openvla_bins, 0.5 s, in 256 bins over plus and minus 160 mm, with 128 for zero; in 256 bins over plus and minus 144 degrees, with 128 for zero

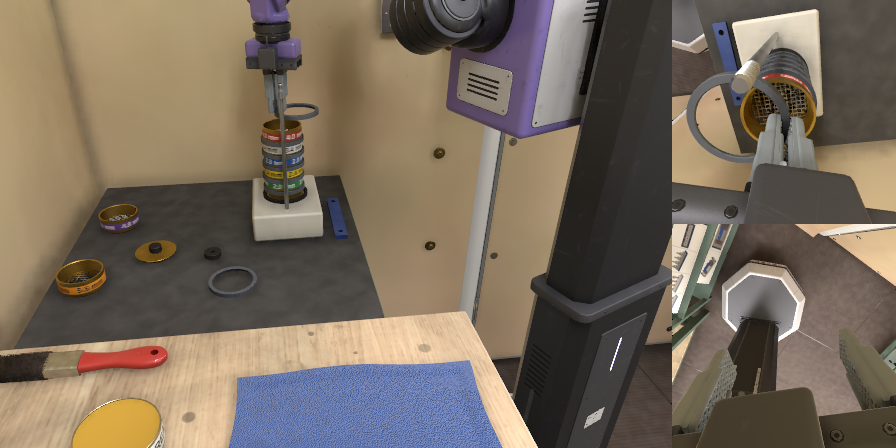R 313 -360 1068, 0 87 49, 66 -37 65, 94. L -114 -231 1028, 1 87 49, -98 -8 17, 7. Base. Camera 1339, -1 -87 -49

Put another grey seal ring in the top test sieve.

128 128 128 128 128 128 255 118 133 134 128 129 128 17 128 128 128
